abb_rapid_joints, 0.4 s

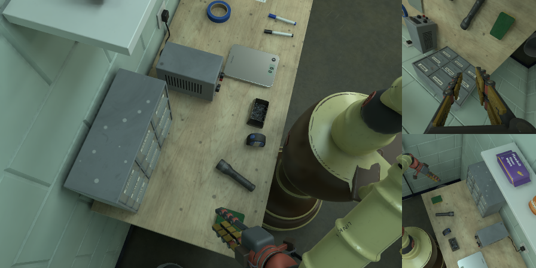R joints -68 7 32 92 -45 65 64, 387 417 309, 56 -33 -76, -32 76 -57, 33. Torso joints 355. Camera 444 487 1114, 8 -33 -94, -95 -30 2
MoveAbsJ [-68.4,6.5,31.8,91.8,-45.0,65.3,63.5], vmax, fine, tool0;
g_MoveTo 32.8;
Set_torso [355.0];

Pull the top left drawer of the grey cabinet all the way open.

MoveAbsJ [-67.5,9.7,36.1,92.2,-64.1,65.3,66.7], vmax, fine, tool0;
g_MoveTo 26.0;
